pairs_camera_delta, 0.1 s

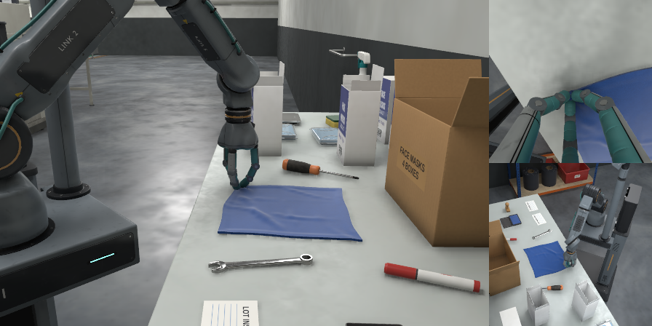R -15 46 1053, 0 95 30, 66 23 -72, 4, tips 0 -9 148, 9 5 147, -9 5 148. Camera 380, 0 -95 -30

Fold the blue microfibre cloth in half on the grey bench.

position x=+0 y=+4 z=+1 rotation rx=-0.1 ry=+0.0 rz=+0.2 grip=+12 thumb thumb_x=+0 thumb_y=+26 thumb_z=-16 index index_x=-28 index_y=-15 index_z=-22 middle middle_x=+28 middle_y=-16 middle_z=-22
